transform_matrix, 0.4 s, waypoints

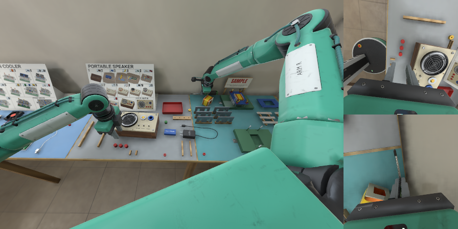R 699 -480 48, 34 -13 -93, 88 -31 37, 5. L 478 107 140, 0 1 -100, 91 -42 0, 30. Base. Head -20 49. Camera 130 -28 590, 62 -23 -75, -34 -94 0
right matrix: 0.331 0.878 0.345 0.699 0.944 -0.305 -0.129 -0.480 -0.008 0.368 -0.930 0.048; gripper: 0.005
left matrix: 0.417 0.909 0.002 0.478 0.909 -0.417 0.006 0.107 0.007 -0.001 -1.000 0.140; gripper: 0.030
base: 0.000 0.000 0.000
head: -0.351 0.849

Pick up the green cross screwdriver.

right matrix: 0.331 0.877 0.348 0.699 0.944 -0.304 -0.132 -0.480 -0.011 0.372 -0.928 0.054; gripper: 0.001
left matrix: 0.419 0.908 0.002 0.478 0.908 -0.419 0.008 0.107 0.008 -0.001 -1.000 0.146
base: 0.000 -0.001 0.000
head: -0.352 0.849
